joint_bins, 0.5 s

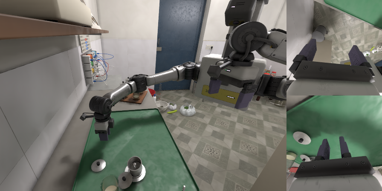R joints 78 35 -74 55 -104 92 -113, 675 -349 867, -1 0 -100, -76 -65 0, 30. L joints 110 25 -80 96 111 -106 44, 473 71 1152, 0 0 -100, -52 -86 0, 94. Torso joints 238. Base. Camera 938 114 1329, -69 -58 -43, -65 76 2

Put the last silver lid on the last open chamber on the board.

126 131 128 136 129 128 132 82 128 130 128 132 129 128 130 255 128 162 99 161
